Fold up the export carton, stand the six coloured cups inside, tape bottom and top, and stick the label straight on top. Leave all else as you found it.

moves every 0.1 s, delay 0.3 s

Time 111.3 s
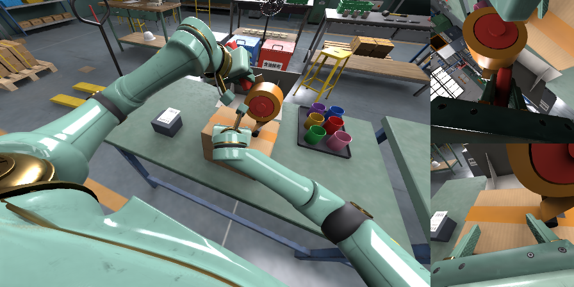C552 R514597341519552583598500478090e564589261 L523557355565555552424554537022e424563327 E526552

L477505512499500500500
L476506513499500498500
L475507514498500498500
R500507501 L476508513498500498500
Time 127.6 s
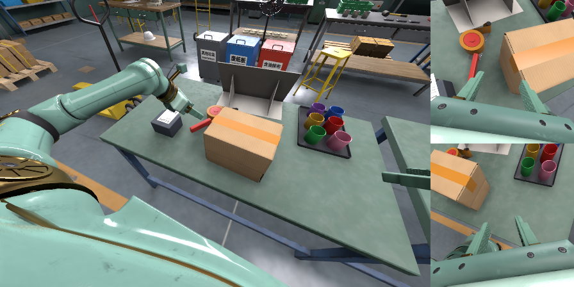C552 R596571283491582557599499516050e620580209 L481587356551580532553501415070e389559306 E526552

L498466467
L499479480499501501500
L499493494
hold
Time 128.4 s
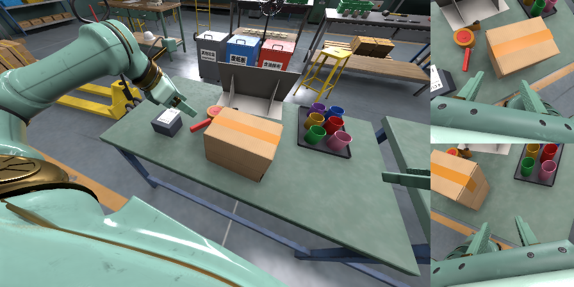C552 R596571283491582557599499516050e620580208 L479570340549582529549501413070e386548306 E526552

B507523497
B510536496
B513544495
B513545494
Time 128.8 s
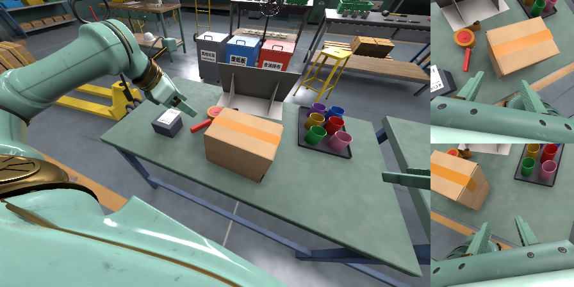C552 R596571284491581558599500516050e620580209 L479570340549582529549501413070e386549306 E526552

B511538495
B508527497
hold
hold
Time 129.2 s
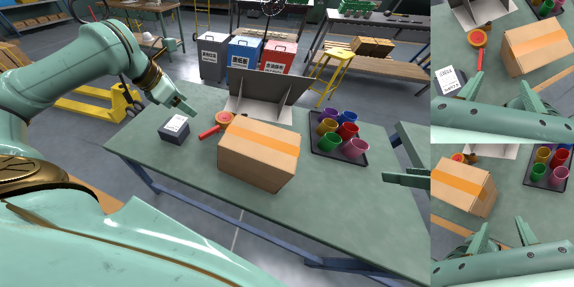C552 R596571283492582557599499516050e622580207 L480571340550582528549500413070e388548304 E526552

hold
hold
hold
hold
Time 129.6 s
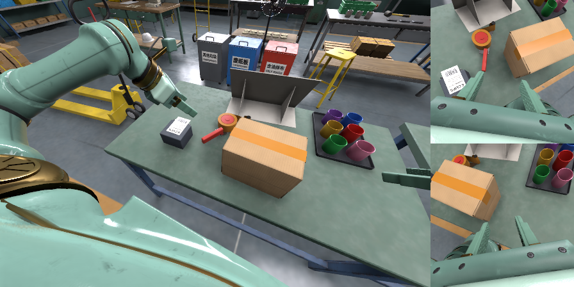C552 R596571283491581557599499516050e619580209 L479570340549582529549501413070e385549306 E526552

hold
R499513512500486503520 L513480516503514498500
R496526526501472507500e472534526 L525466532505528496500
R495533532504468508500e463537531 L533480535505533493500
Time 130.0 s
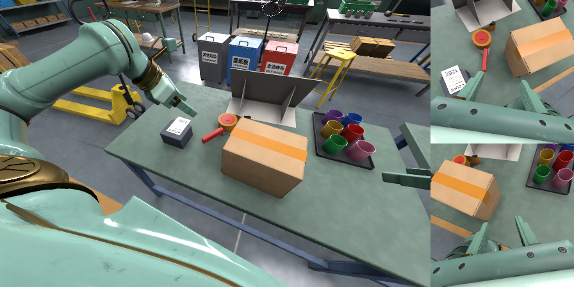C552 R596571283492582557599499516050e620580209 L479570340550582529549501413070e386549306 E526552

R493536530508468509500e463531527 L535501529504535490500
R490538527512471509500e462527523 L530528517504531487500
R487542526516473509500e460525522 L526549507503527485500
R484545526519476508500e457522520 L520560500502521486500
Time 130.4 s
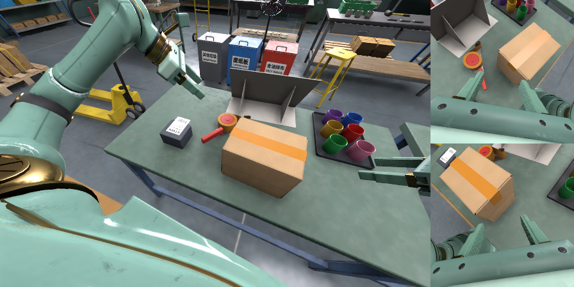C552 R594583294461577551584508553070e609591217 L490562352564576510511504401070e398556315 E526552

R483549525522480508500 L517564493501516487500
R481550521523484507500 L517563487501513487500e521546477
R481545516520489505500 L518560484500512487500e524543476
R488527509512494502500e479504510 L518560481500510487500
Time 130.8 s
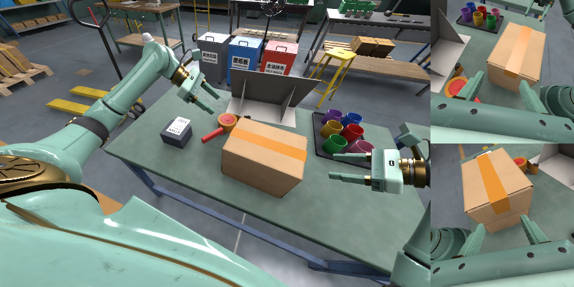C552 R588605307429553546553497585070e587603230 L502587354578559482471510405070e413580313 E526552

R495509503e494502501 L517557481500508488500
R500500500501501499500e499501499 L510533488501505493500
Re499500499 L503511495
hold
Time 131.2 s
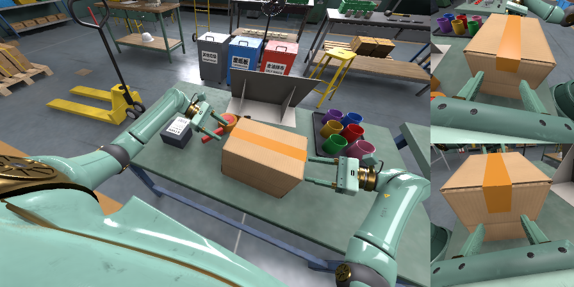C552 R583617312421540546543483589070e577605235 L509611347584545470460516410070e422593305 E526552

hold
R500500499
hold
L499499501
R499499501 L498499502
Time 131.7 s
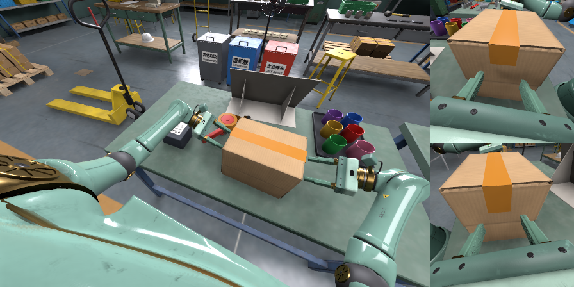C552 R583618312422540547544482588070e577606235 L511617346585542468458518411070e426598302 E526552

L499499501
hold
hold
L499500508496490510486
